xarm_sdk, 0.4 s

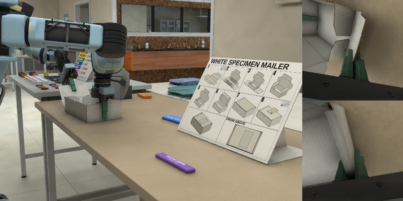R 468 -92 25, 0 0 -100, 0 -100 0, 9. L 471 239 90, 1 -69 -72, 0 72 -69, 2. Base. Camera -138 -1355 331, 54 82 -17, 83 -55 0
right.set_servo_cartesian([468.1, -91.6, 25.1, -179.9, 0.0, -0.2])
right.set_gripper_position(68)
left.set_servo_cartesian([471.0, 239.2, 90.4, -136.4, 0.3, -179.8])
left.set_gripper_position(16)
base.move(0.0, 0.0, 0.0)

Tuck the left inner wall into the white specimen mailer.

right.set_servo_cartesian([467.3, -91.5, 18.9, -179.9, 0.3, -0.2])
right.set_gripper_position(55)
left.set_servo_cartesian([472.4, 230.8, 96.4, -148.7, 0.0, -179.8])
left.set_gripper_position(3)
base.move(0.2, 0.0, 0.0)
